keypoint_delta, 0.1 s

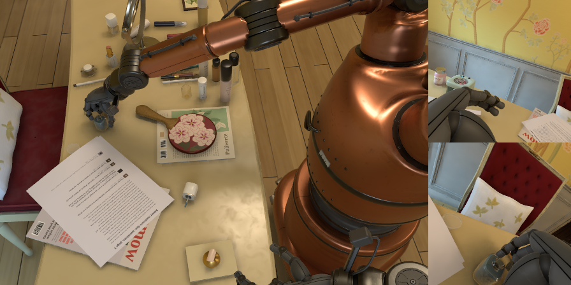R -297 837 649, -8 98 -19, -92 0 39, 30, tips 13 10 104, 12 68 105, 5 36 62, -8 34 55. L 71 627 202, -59 42 69, 76 0 65, 61, tips 12 -2 104, 20 -76 106, 5 -76 106, -9 -34 55. Camera 1619, 0 82 57, 100 0 0

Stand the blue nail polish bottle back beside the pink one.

R500491499504501498495501502t500500500i500500500m500500500r500500501 L500500500504500503497500497t500500499i500500500r500500500
